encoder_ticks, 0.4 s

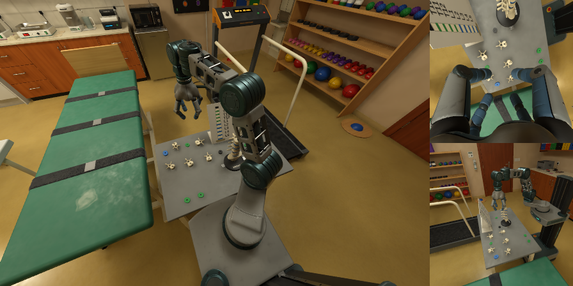R joints 42 -65 22 69 5 89 -96, 570 42 407, -1 0 -100, -40 92 0, 62, tips 0 -40 158, 41 0 158, 0 40 158, -40 0 158. Torso joints 596. Base. Head -22 52. Camera 10 135 862, 58 -23 -78, -37 -93 0
2527,1312,2295,2838,2108,3064,955,62,0,-40,158,41,0,158,0,40,158,-40,0,158,596,0,0,2048,1800,2634

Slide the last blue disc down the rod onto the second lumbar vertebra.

2377,1427,2386,2808,2037,2996,975,62,0,-40,158,41,0,158,0,40,158,-40,0,158,592,0,0,2048,1801,2634
